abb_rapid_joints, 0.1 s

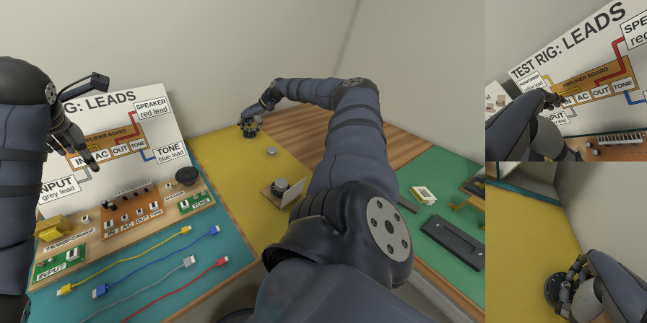R joints -58 103 36 59 143 -54 -65, 505 -624 20, -1 0 -100, 90 43 0, 7, tips 19 32 106, 18 63 108, 6 44 71, -10 41 64, -21 40 58. L joints 71 -16 -36 74 9 -110 41, 604 -87 189, 0 0 -100, -100 0 0, 96, tips 15 12 123, 21 -106 124, 4 -106 125, -13 -107 122, -28 -104 102. Torso joints 564. Camera 102 -65 480, 45 -57 -68, -78 -62 0
T_ROB_R: MoveAbsJ [-58.4,103.2,35.6,58.7,143.2,-53.7,-65.3], vmax, fine, tool0;
T_ROB_R: g_MoveTo 6.8;
T_ROB_R: Set_thumb [18.6,31.9,105.8];
T_ROB_R: Set_index [17.7,62.9,107.8];
T_ROB_R: Set_middle [6.4,44.4,71.3];
T_ROB_R: Set_ring [-9.6,40.7,64.3];
T_ROB_R: Set_little [-21.1,40.1,58.0];
T_ROB_L: MoveAbsJ [71.3,-16.1,-36.1,73.7,8.9,-110.2,41.4], vmax, fine, tool0;
T_ROB_L: g_MoveTo 96.0;
T_ROB_L: Set_thumb [15.0,12.0,123.1];
T_ROB_L: Set_index [21.1,-105.6,124.2];
T_ROB_L: Set_middle [4.0,-106.2,125.3];
T_ROB_L: Set_ring [-12.6,-106.9,121.5];
T_ROB_L: Set_little [-28.2,-104.4,102.2];
Set_torso [563.6];

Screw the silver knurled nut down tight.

T_ROB_R: MoveAbsJ [-58.4,103.2,35.6,58.8,143.2,-53.5,-65.2], vmax, fine, tool0;
T_ROB_R: g_MoveTo 9.5;
T_ROB_R: Set_thumb [13.0,30.8,105.9];
T_ROB_R: Set_index [23.3,63.8,107.9];
T_ROB_R: Set_middle [6.4,44.4,70.6];
T_ROB_R: Set_little [-20.8,40.1,57.2];
